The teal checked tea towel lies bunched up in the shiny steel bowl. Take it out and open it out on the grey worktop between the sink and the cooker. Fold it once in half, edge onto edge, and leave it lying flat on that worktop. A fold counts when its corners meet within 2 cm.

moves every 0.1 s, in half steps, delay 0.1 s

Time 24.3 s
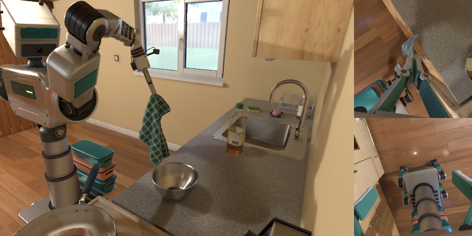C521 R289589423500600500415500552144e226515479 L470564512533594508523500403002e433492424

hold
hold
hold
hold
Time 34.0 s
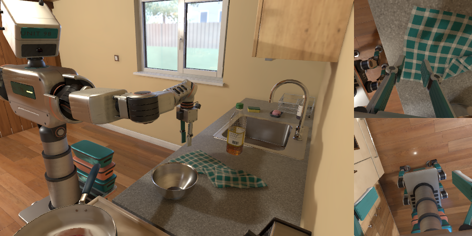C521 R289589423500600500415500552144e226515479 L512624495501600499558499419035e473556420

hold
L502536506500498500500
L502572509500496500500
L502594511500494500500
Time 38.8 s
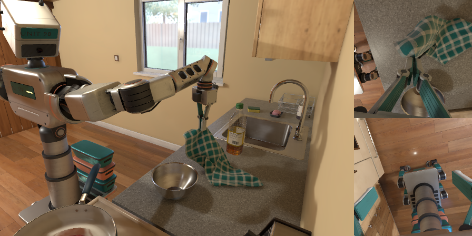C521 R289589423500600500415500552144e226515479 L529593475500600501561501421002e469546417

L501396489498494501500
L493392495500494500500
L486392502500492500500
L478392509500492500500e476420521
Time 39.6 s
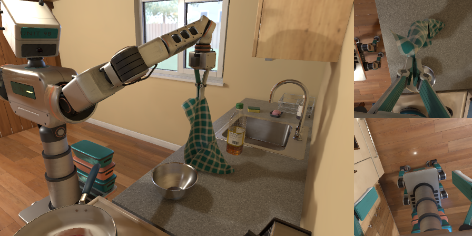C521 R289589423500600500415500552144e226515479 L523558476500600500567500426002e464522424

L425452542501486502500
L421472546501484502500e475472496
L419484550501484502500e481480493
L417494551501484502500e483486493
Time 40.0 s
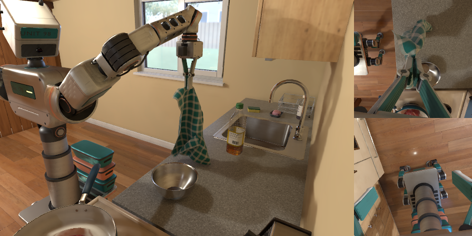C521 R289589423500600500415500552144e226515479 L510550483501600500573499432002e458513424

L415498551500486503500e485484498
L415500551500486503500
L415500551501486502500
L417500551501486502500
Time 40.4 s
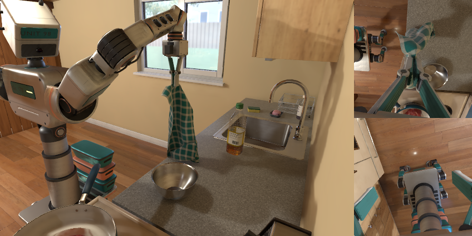C521 R289589423500600500415500552144e226515479 L495549492501600499579499439002e455510423

L417500551501488502500
L417500551501488502500e492482512
L420500549501488502500e493484514
L444500533501490502500
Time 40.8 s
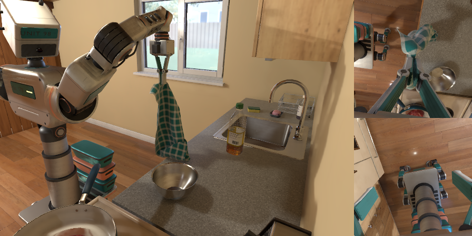C521 R289589423500600500415500552144e226515479 L481549501501600499584499445002e452506425

L472500517
hold
hold
hold
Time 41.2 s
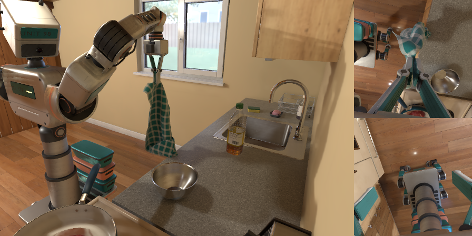C521 R289589423500600500415500552144e226515479 L475549504500600500585500448002e451505426

hold
hold
hold
hold
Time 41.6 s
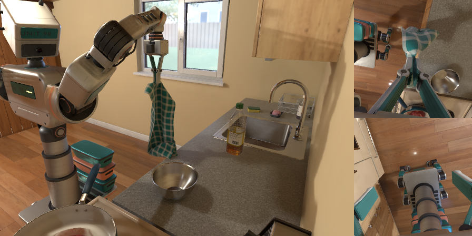C521 R289589423500600500415500552144e226515479 L475549504500600500585500448002e452505426

hold
hold
hold
hold
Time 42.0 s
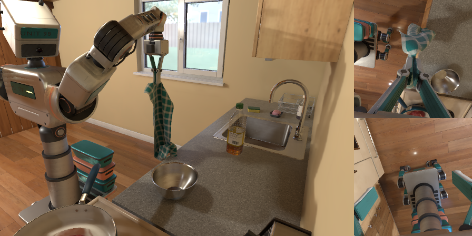C521 R289589423500600500415500552144e226515479 L475549504500600500585500448002e452505426

hold
hold
hold
hold
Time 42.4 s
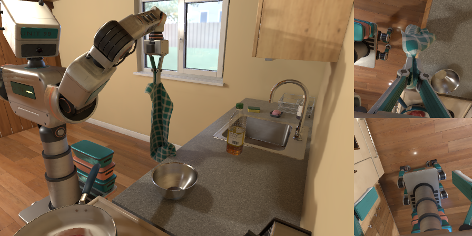C521 R289589423500600500415500552144e226515479 L475549504500600500585500448002e452505426

hold
hold
hold
hold
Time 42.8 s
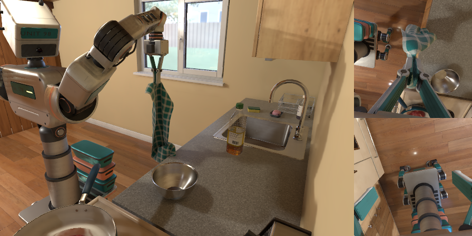C521 R289589423500600500415500552144e226515479 L475549504500600500585500448002e452505426

hold
hold
hold
hold
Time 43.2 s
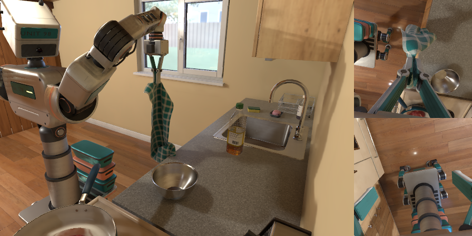C521 R289589423500600500415500552144e226515479 L475549504500600500585500448002e452505426

hold
hold
hold
hold
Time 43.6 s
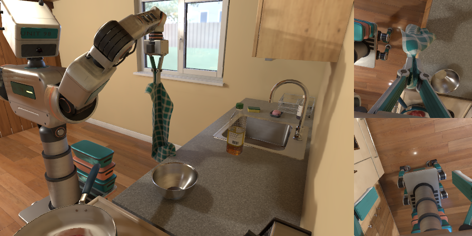C521 R289589423500600500415500552144e226515479 L475549504500600500585500448002e452505426

hold
hold
hold
hold
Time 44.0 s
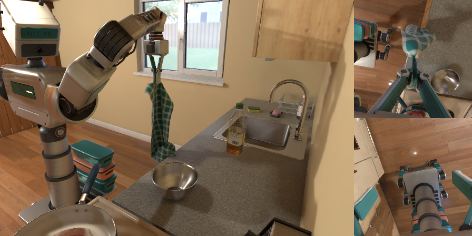C521 R289589423500600500415500552144e226515479 L475549504500600500585500448002e452505426

hold
hold
hold
hold
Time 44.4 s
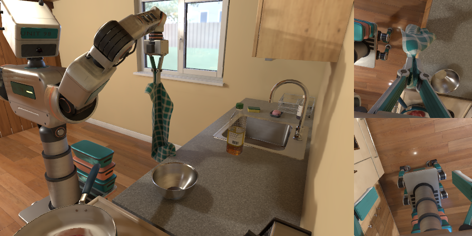C521 R289589423500600500415500552144e226515479 L475549504500600500585500448002e452505426

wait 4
L481512509500490500500
L464526516500482500500
L453540523500474500500
L455548524501474502500
L465556520501472502500e516514500
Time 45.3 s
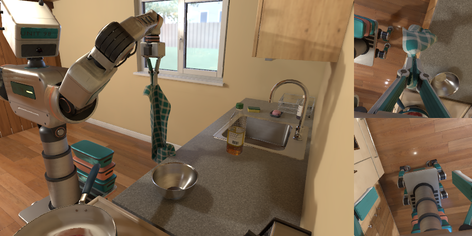C521 R289589423500600500415500552144e226515479 L471553507501600500589499455002e453506426

L475562514501474502500e509510498
L487566509501474502500e506508498
L495568507501476502500e507512496
L501570504500476500500e507510496
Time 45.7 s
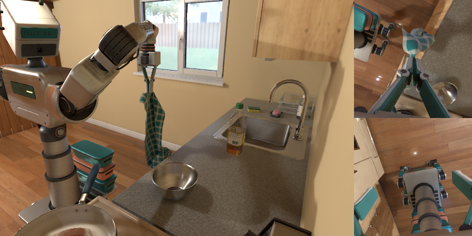C521 R289589423500600500415500552144e226515479 L465563510500600500595500470002e455508427

L503566503502478499500e502504499
L501546502e499500498
L500522500502492499500
hold
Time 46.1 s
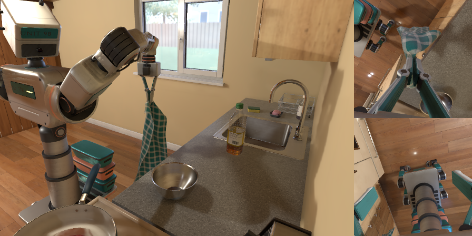C521 R289589423500600500415500552144e226515479 L466575510500600500598500483002e456509427

hold
hold
hold
hold
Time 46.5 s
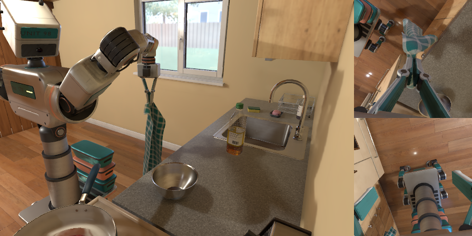C521 R289589423500600500415500552144e226515479 L466575510500600500599500484002e456509426

hold
hold
hold
hold
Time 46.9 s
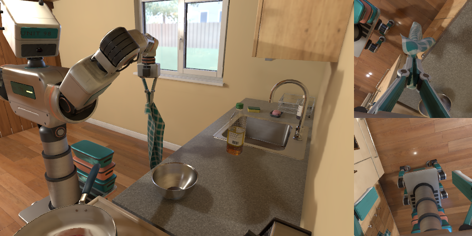C521 R289589423500600500415500552144e226515479 L466575510500600500599500484002e456509426

hold
hold
hold
hold
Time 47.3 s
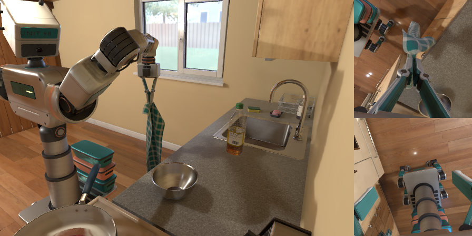C521 R289589423500600500415500552144e226515479 L466575510500600500599500484002e456509426

hold
hold
hold
hold
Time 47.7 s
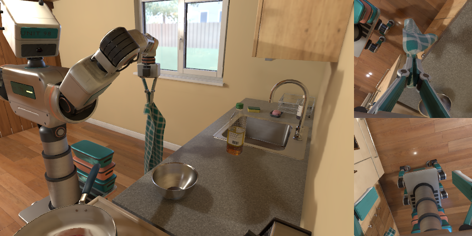C521 R289589423500600500415500552144e226515479 L466575510500600500599500484002e456509426

hold
hold
hold
hold
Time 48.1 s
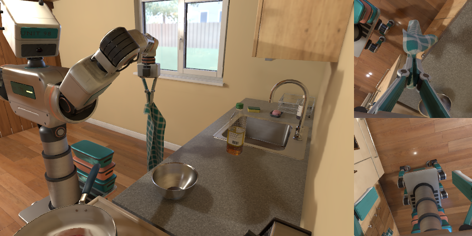C521 R289589423500600500415500552144e226515479 L466575510500600500599500484002e456509426

hold
hold
hold
hold
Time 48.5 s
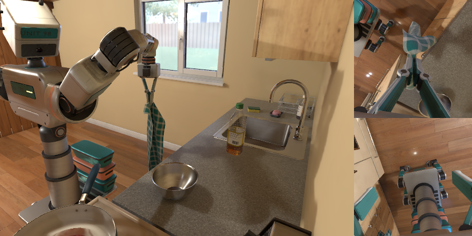C521 R289589423500600500415500552144e226515479 L466575510500600500599500484002e456509426

hold
hold
hold
hold
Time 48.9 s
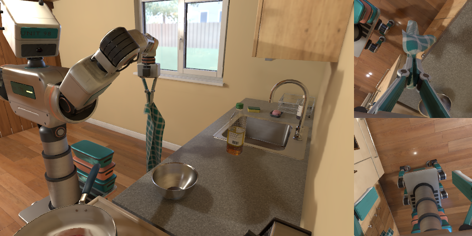C521 R289589423500600500415500552144e226515479 L466575510500600500599500484002e456509426

hold
hold
hold
hold
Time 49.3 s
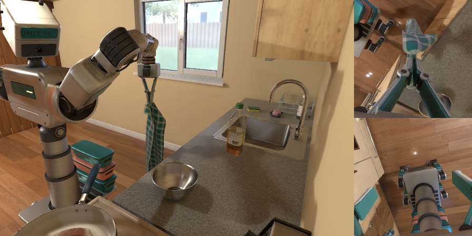C521 R289589423500600500415500552144e226515479 L466575510500600500599500484002e456509426

hold
hold
hold
hold
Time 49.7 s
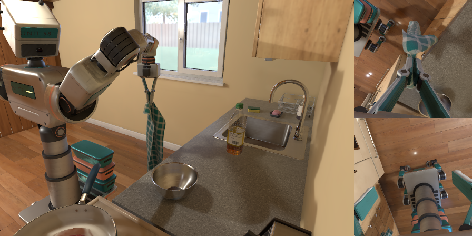C521 R289589423500600500415500552144e226515479 L466575510500600500599500484002e456509426

hold
hold
hold
hold
